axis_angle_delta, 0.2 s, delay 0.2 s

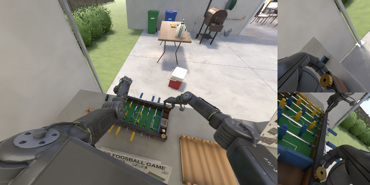R 605 -45 102, 0 0 -100, 27 96 0, 38, tips 12 14 104, 20 65 105, 5 65 105, -9 34 56, -18 33 50. L 590 404 102, 0 0 -100, 7 -100 0, 38, tips 13 -14 105, 20 -65 105, 6 -64 106, -8 -34 55, -18 -33 49. Base. Camera 129 29 748, 62 24 -75, 36 -93 0

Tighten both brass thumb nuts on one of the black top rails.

right position: -0.1 0.0 0.0; rotation: -0.01 0.11 0.99 0.3; gripper: 3.4; thumb: 0.0 0.4 0.0; index: 0.0 -0.3 0.0; middle: 0.0 -0.4 0.0; ring: 0.0 0.0 0.0; little: 0.0 0.0 0.0
left position: -0.1 0.0 0.0; rotation: -0.02 0.08 -1.00 0.9; gripper: 3.3; thumb: -0.1 -0.4 0.0; index: 0.0 0.4 0.0; middle: 0.0 0.5 0.0; ring: 0.0 0.0 0.0; little: 0.0 0.0 0.0
base: 0.0 0.0 0.0
